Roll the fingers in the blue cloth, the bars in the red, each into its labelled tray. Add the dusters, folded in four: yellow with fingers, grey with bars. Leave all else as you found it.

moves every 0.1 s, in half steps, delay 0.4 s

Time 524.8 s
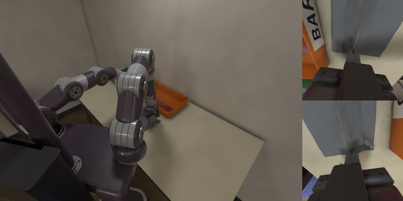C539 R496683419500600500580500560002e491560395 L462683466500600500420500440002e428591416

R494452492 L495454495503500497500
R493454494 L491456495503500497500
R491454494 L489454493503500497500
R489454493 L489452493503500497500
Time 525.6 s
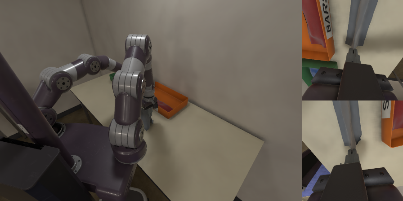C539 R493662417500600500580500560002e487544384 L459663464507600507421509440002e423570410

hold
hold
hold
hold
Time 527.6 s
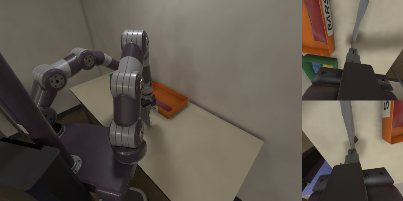C539 R490659415500600499580500560002e485541381 L456659462508599508421512440002e420564407

R469524475 L468524473495500505500
R467528475 L467526475497500503500
R466530474 L466528472497500503500
R466530474 L466530472497500505500
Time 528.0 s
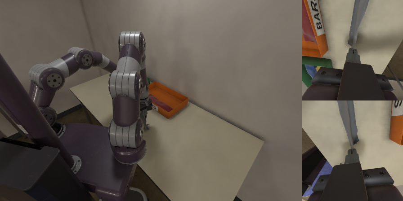C539 R485664411500600500580500560002e482542382 L450663457506600506420508440002e418563407

R466532474 L464534472497500505500
R465532476 L463534476497500505500
R467530477 L465532476497500503500
R467532475 L467532475
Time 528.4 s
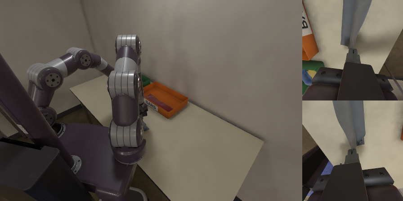C539 R478670406500600500580500560002e478545385 L443669452503600503420504440002e417563407

R466534472 L467532475
R466536472 L467534475
R466536474 L468536473
R469532477 L470536473
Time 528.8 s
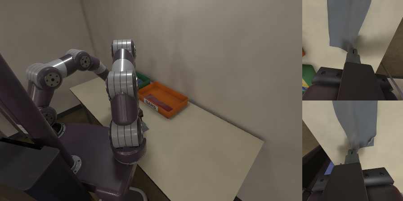C539 R470678400500600499580500560002e471552389 L435678446500600500420501440002e415566407

R473528478 L473530478
R478520482 L478522482
R483514485502500501514 L483514485500500500515
R490506489502500501506 L489506489499500502506
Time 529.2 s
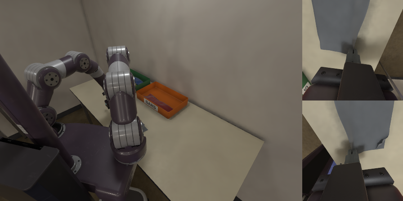C539 R464685396500600499580500560002e466557391 L429684442500600500420501440002e413567408

R494500492499500502507
R495498495 L497498495500500500495
R495498495500500500500 L495498495500500500507
R492498492 L490498491
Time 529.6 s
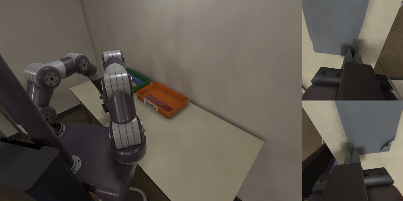C539 R460689392500600500580499560011e460562392 L424689438500600500420500440017e411570409

R487498488500500500504 L485498486
R481498485 L480496482
R478496482500500500504 L478494482500500500507
R476490481 L477492479
